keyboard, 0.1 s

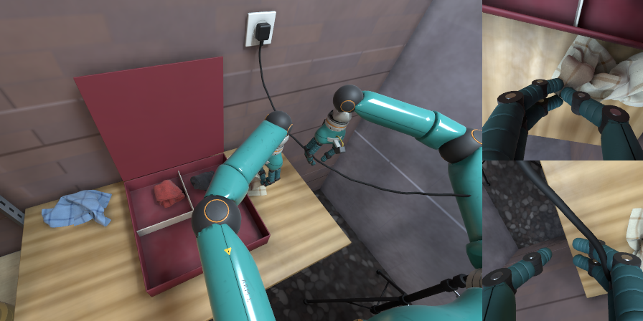R 305 566 518, 0 100 0, -98 0 -18, 25, tips 0 -22 145, 12 20 146, -12 20 146. L 129 624 468, 0 100 0, -57 0 82, 0, tips 0 7 143, 12 -7 145, -12 -6 145. Base. Camera 1447, 6 75 65, 100 -8 0

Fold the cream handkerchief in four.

R> a1 f1 s1 e2 x4 L> a4 r5 q4
